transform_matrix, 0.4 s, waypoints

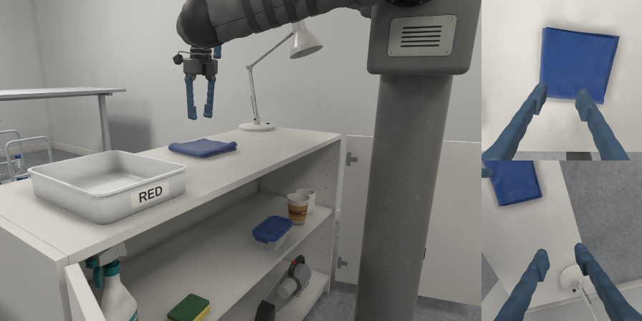R 654 -269 1096, 0 0 -100, 93 -37 0, 40. L 575 -21 910, 6 -2 -100, -38 -93 0, 44. Camera 84 878 1035, 36 -90 -26, -93 -37 0
right matrix: 0.372 0.928 -0.002 0.654 0.928 -0.372 0.001 -0.269 0.000 -0.002 -1.000 1.096; gripper: 0.040
left matrix: 0.925 -0.375 0.057 0.575 -0.374 -0.927 -0.021 -0.021 0.061 -0.002 -0.998 0.910; gripper: 0.044

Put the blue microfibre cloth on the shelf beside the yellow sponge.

left matrix: 0.760 -0.344 0.552 0.549 -0.279 -0.939 -0.201 -0.005 0.587 -0.002 -0.810 0.907; gripper: 0.045
